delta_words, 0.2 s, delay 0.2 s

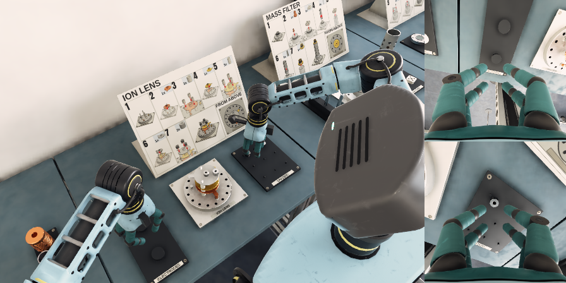R 109 838 656, 0 100 0, 36 0 93, 28, tips 19 -22 131, 19 22 131, -19 22 131, -19 -22 131. L -197 728 326, 0 100 0, 67 0 74, 25, tips 19 21 131, 19 -21 131, -19 -20 131, -19 20 131. Base. Camera 892, -3 77 63, 100 4 0

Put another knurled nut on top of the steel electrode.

R left 3 down 26 near 1 close 1t500500500i500500500m500500500r500500500 L right 0 close 1t500500500i500500500m500500500r500500500 B500500500
